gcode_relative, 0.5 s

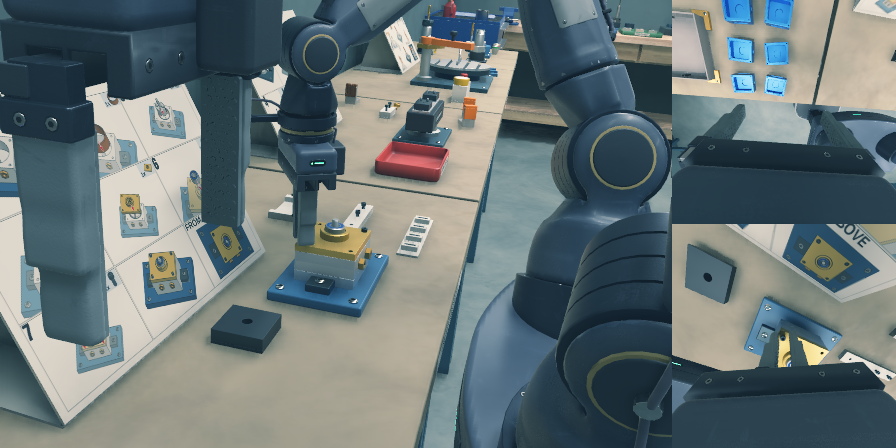R 403 -134 78, -2 -2 -100, 53 -85 0, 14. L 303 385 283, 0 0 -100, 0 -100 0, 110. Base. Camera 167 624 402, 23 -90 -36, -96 -27 7

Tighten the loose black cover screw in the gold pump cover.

T1 G91 G1 X0.4 Y0.2 Z-0.9 A0.1 B0.1 C59.4 S14.0
T2 G91 G1 X0.1 Y-0.3 Z0.1
